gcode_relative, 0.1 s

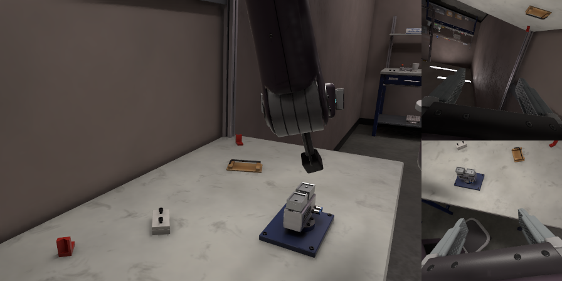R 286 -167 292, 39 51 -77, 84 -53 8, 94. L 356 183 277, 76 -63 -13, 63 77 -10, 94. Base. Camera -124 557 378, 89 -36 -29, -38 -93 0

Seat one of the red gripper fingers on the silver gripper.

T1 G91 G1 X-0.4 Y0.0 Z-0.5
T2 G91 G1 X-0.3 Y0.1 Z0.4
